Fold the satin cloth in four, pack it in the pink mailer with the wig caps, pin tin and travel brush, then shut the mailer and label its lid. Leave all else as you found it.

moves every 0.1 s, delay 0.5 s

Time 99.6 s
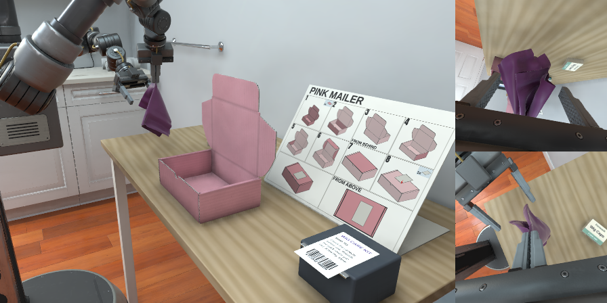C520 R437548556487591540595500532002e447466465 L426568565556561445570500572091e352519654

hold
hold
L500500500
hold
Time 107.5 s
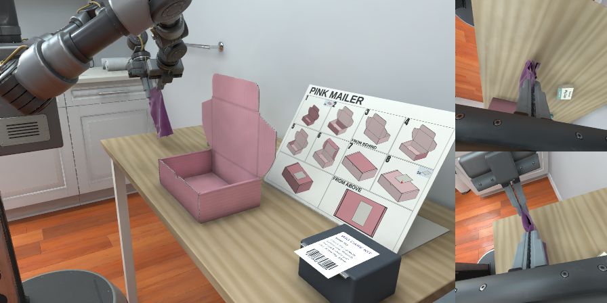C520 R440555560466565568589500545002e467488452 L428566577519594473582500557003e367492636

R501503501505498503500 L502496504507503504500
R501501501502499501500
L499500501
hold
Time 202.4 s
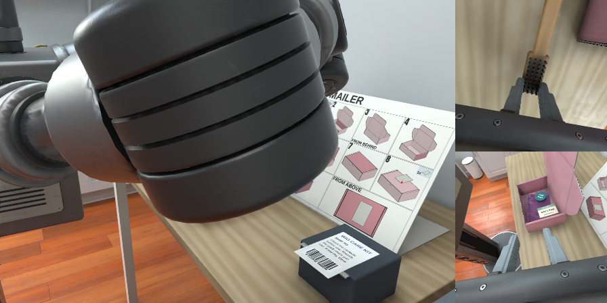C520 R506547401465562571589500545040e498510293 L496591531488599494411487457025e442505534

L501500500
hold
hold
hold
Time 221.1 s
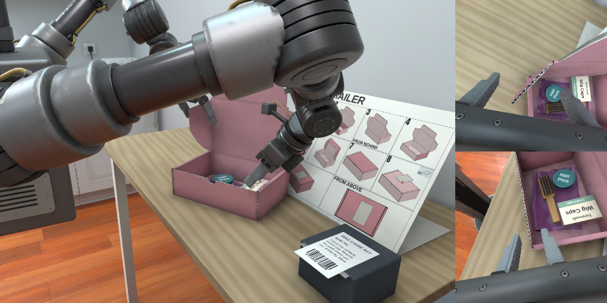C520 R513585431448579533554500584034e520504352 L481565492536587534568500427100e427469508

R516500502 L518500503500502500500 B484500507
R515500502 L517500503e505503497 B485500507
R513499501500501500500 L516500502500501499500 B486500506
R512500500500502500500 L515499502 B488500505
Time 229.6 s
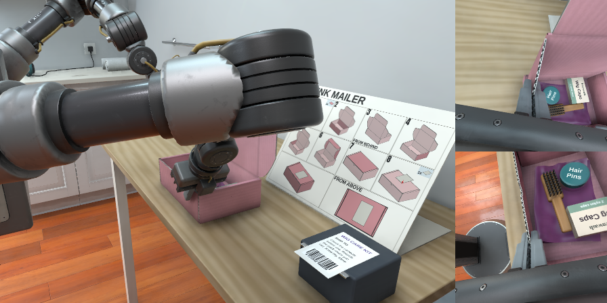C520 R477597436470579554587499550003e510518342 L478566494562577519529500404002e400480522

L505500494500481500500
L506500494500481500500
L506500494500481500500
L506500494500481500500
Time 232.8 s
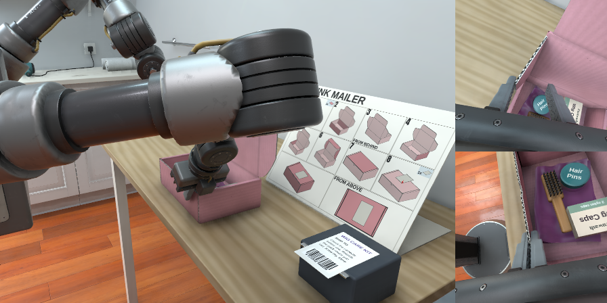C520 R477597437470579554587499550003e510518342 L480566490549577542566499425050e415472492

L497500504500511500500
L497500504500510500500
hold
L499500501500502500500
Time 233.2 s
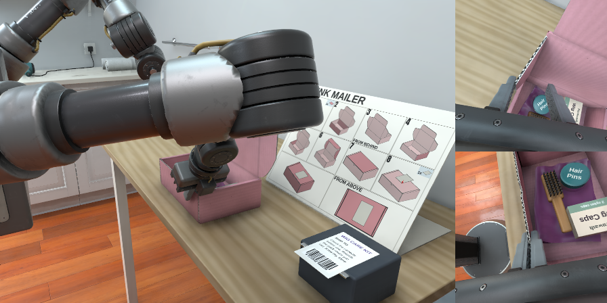C520 R477597436470579554587499550003e510518342 L481566489549577542566499425050e415472492

hold
hold
hold
hold
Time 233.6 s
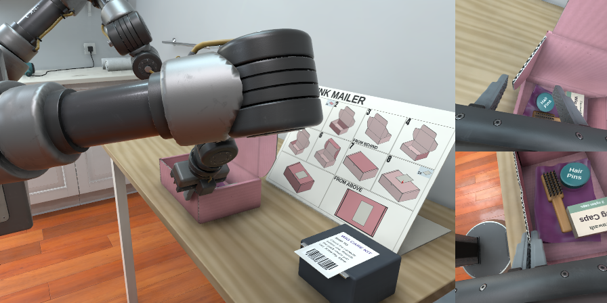C520 R477597436470579554587499550003e510518342 L480566491554577534554500416074e411472500

hold
L494491495495498501503
L488482491491495502495
L486479491489494503500
L487482493488494503500e480489509
L490487495488494503497
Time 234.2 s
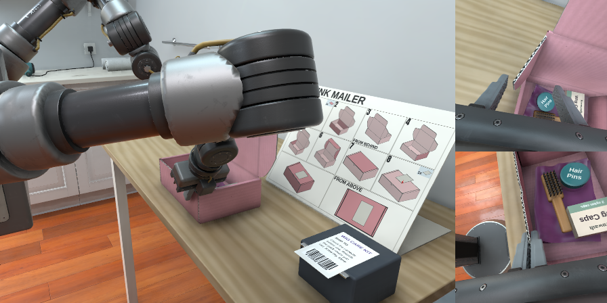C520 R477597436470579554587499550003e510518342 L479566491554577534554500416074e411472501

L493491497488494503495
L494494500486493504500
L494496503483491505497
L493497507482491505500
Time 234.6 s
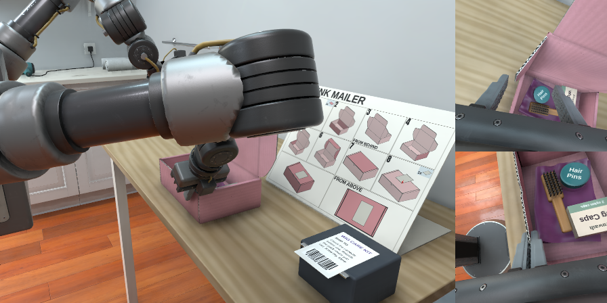C520 R477597436470579554587499550003e510518342 L476561488551581529558493419069e405469503

L491498509482491504500
L490498511483491504500
L489498512483491504496
L489498512483491504500
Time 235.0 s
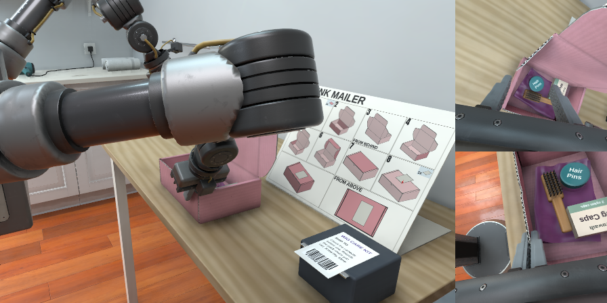C520 R477597436469579554587499550003e510518342 L472556487545588518566481427064e398468509

L490498512482491504497
L491498511482491505500
L492498510483491505500
L495499509483491504500
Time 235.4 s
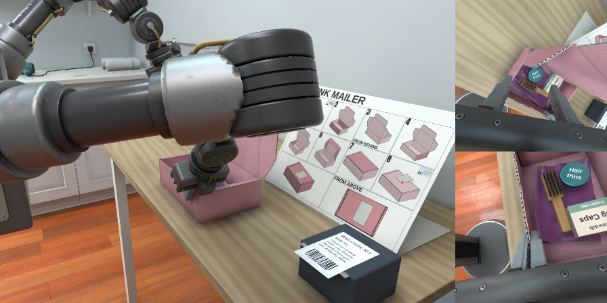C520 R477597436469579554587499550003e510518342 L469555490538593500576469443061e391473521

L497501510483491504500e487518518
L500502513483491504500
L502503514482492504500
L505504514482492504500
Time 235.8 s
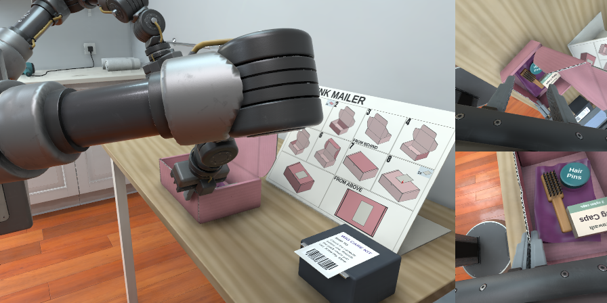C520 R477597436470579554587499550003e510518342 L465555495533592481585462463054e383480532

L507505515483491504503
L508505514483491504500
L508505513482491504500
L508504511482491504495
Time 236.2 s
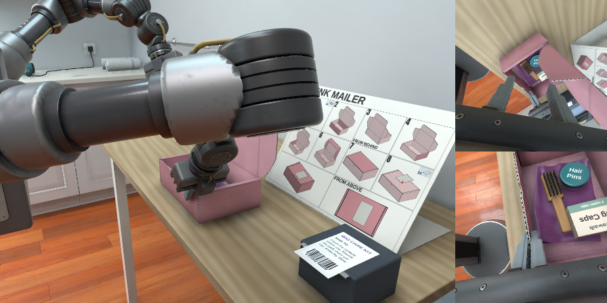C520 R477597436470579554587499550003e510518342 L464555500532587461591461487054e377490541

L509504509483491504500
L509504506484491504500
L509504504484491504500
L510503502484492504500
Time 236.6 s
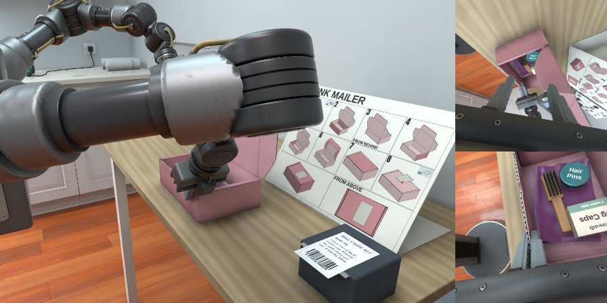C520 R477597436469579554587499550003e510518342 L466556505532578447593465505057e377498545

L510503501484492504500
L511503501484492503504
L511504500484492503500
L511504497484492503500
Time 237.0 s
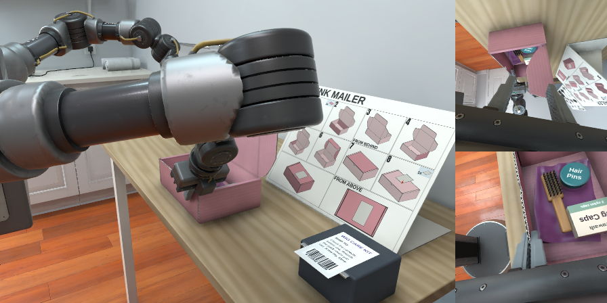C520 R477597436470579554587499550003e510518342 L470558509536565433593474525052e377508550

L511504496485492503500
L507503497491495502500
L502501499497498501500
hold
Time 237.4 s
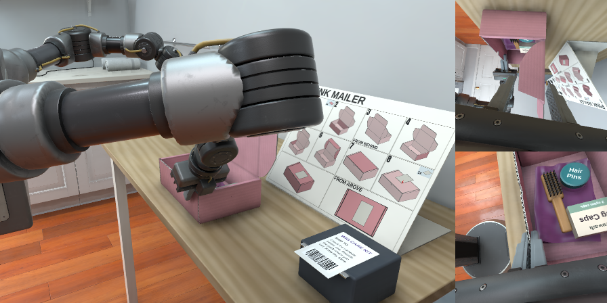C520 R477597436469579554587499550003e510518342 L474560510541551424591487540054e377519552

L500499500500500500503
L500500500
hold
L500500499500500500497
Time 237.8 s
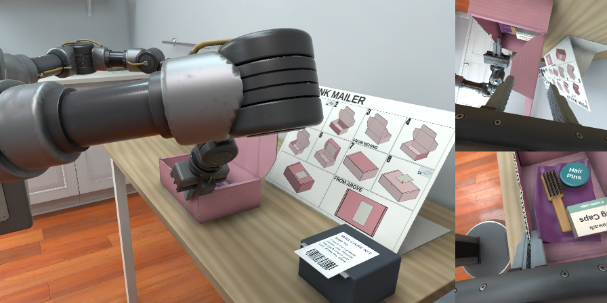C520 R477597436469579554587499550003e510518342 L478561509547538420586500551056e377529553

hold
hold
hold
hold
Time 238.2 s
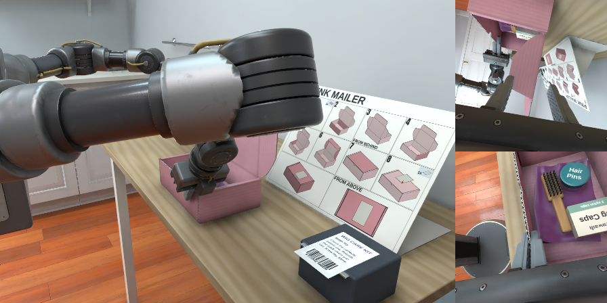C520 R477597436470579554587499550003e510518342 L478561509547538420586500551059e377529553

hold
hold
hold
L499500499
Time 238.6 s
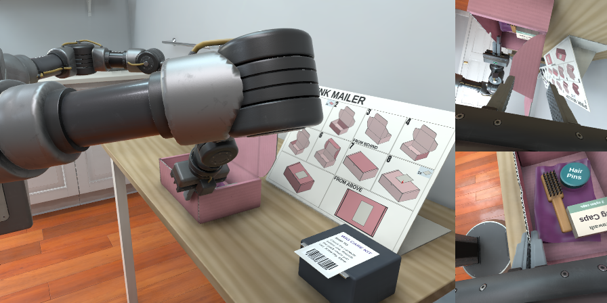C520 R477597436469579554587499550003e510518342 L478561509547538420586500551054e377529553

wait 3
L504501492
L508502484500500500503
L510502480e510500497
L510502482
L508501483500500500495
L506501485
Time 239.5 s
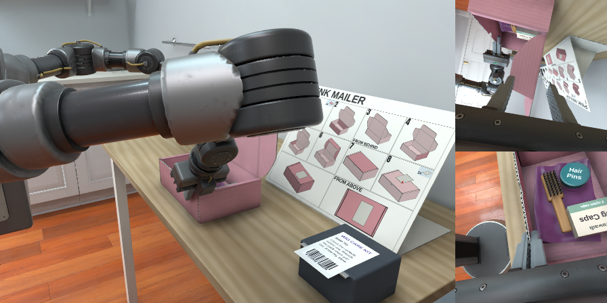C520 R477597436469579554587499550003e510518342 L478561509547538420586500551054e377529553

L505501487
L505501488
L505501489
L505500490500500500497
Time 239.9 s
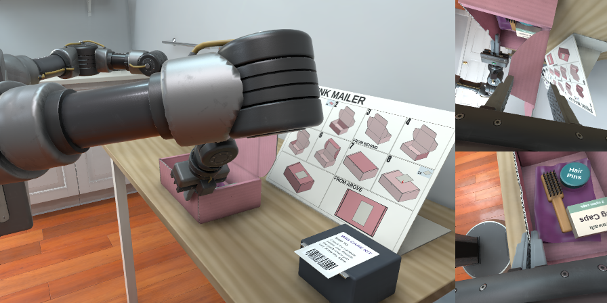C520 R477597436469579554587499550003e510518342 L482562501547538420586500551057e382530552

L505499491500500500507
L505499491500500500496
L505499492
L506500492
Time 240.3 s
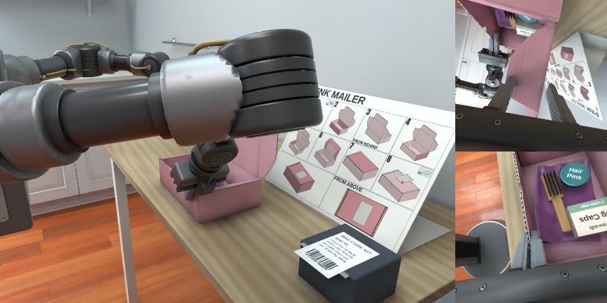C520 R477597436469579554587499550003e510518342 L484563495547538420586500551052e384531551

L507500493
L507500493500500500496
L507500494
L507500495500499500496
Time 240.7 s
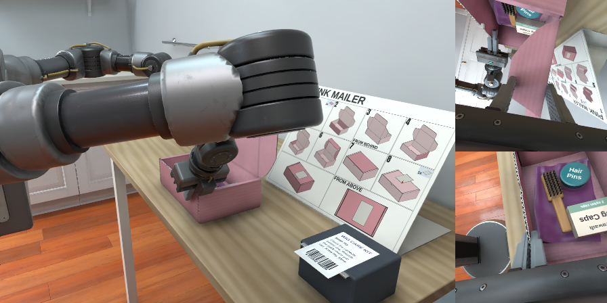C520 R477597436470579554587499550003e510518342 L487563492547538420586500551049e387531550

L507500496
L506500496500500499496
L506501497
L506501497500500500496
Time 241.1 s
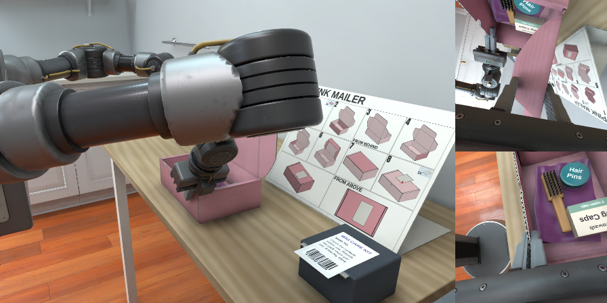C520 R477597436470579554587500550003e510518342 L489563490547538420586500550041e389531549

L507500499
L506499499500500500496
L505499500
L504500500500499500496
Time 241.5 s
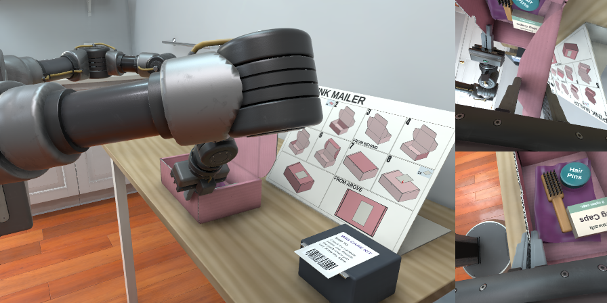C520 R477597436470579554587499549003e510518342 L492563488547537420586500551033e392531548

hold
L500500500500500500496
hold
L500500500500500500496
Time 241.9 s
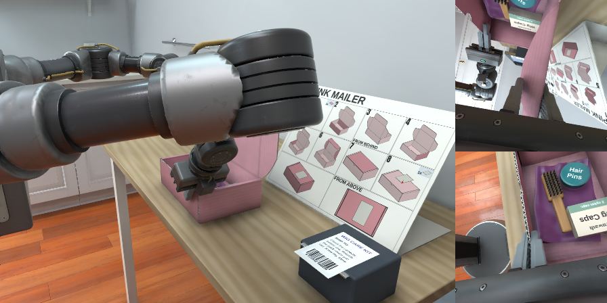C520 R477597436470579554587499549003e510518342 L494563487547537420586500550026e394532547

hold
R499500500500499501515 L500500500500500500496
R500500500500499501508
R500499499500499500500 L500500500500499500497
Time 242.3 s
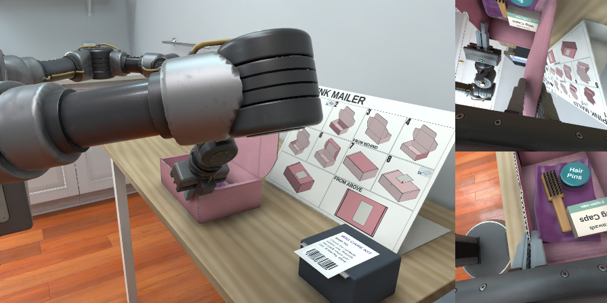C520 R477597436470579554587499550003e510518342 L495563487547537420586500551018e395532546

hold
R499500499500500500511 L500500500500500500497
R500499499
R501496497
